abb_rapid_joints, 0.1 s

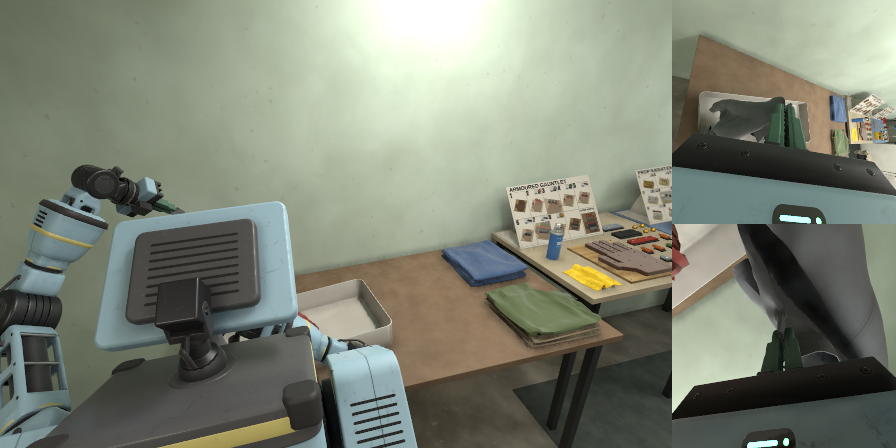R joints 71 11 -57 112 -4 -70 72, 572 52 312, 90 39 -19, -30 88 38, 4. L joints 134 30 -61 69 86 -85 -134, 618 169 620, 66 -42 -62, -14 -88 45, 3. Torso joints 457. Base. Camera -331 -171 906, 91 -13 -40, -18 -98 -9
T_ROB_R: MoveAbsJ [71.5,10.6,-57.0,112.2,-3.9,-69.7,72.2], vmax, fine, tool0;
T_ROB_R: g_MoveTo 3.9;
T_ROB_L: MoveAbsJ [134.1,30.2,-61.0,69.4,86.2,-84.5,-133.8], vmax, fine, tool0;
T_ROB_L: g_MoveTo 2.9;
Set_torso [457.3];
Set_base [0.0,0.0,0.0];

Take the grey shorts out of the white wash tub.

T_ROB_R: MoveAbsJ [74.8,15.8,-55.7,115.8,4.8,-70.0,68.0], vmax, fine, tool0;
T_ROB_R: g_MoveTo 5.7;
T_ROB_L: MoveAbsJ [134.9,30.4,-61.2,70.4,85.7,-85.1,-133.1], vmax, fine, tool0;
T_ROB_L: g_MoveTo 0.3;
Set_base [0.1,0.1,0.0];
